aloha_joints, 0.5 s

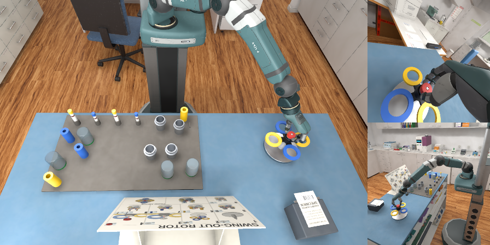R joints -44 64 61 17 11, 590 534 121, -6 10 -99, 82 57 0, 20, tips 12 27 124, 24 60 125, 4 63 125. Torso joints 748. Base. Camera 1039 51 862, -56 5 -83, 2 100 4
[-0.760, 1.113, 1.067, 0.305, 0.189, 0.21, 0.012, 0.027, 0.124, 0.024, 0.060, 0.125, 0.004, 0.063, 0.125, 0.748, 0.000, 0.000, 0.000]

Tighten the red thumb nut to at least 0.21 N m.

[-0.749, 1.094, 1.124, 0.242, 0.374, 0.05, 0.024, 0.060, 0.110, 0.020, 0.041, 0.116, 0.005, 0.051, 0.121, 0.748, 0.000, 0.000, 0.000]
